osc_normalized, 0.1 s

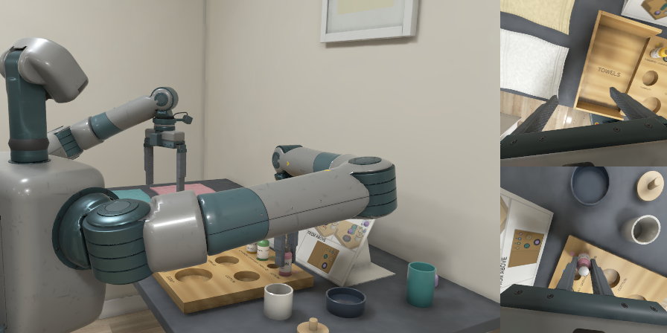R 612 -182 870, 0 0 -100, -99 14 0, 31. L 608 268 994, 0 0 -100, 0 -100 0, 128. Base. Camera -366 -827 1324, 77 61 -18, 62 -78 3

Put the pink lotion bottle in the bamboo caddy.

[0.000, 0.001, -0.016, 0.000, 0.000, 0.000, 0.61, 0.000, 0.000, 0.000, 0.000, 0.000, 0.000, -1.00, 0.000, 0.000, 0.000]
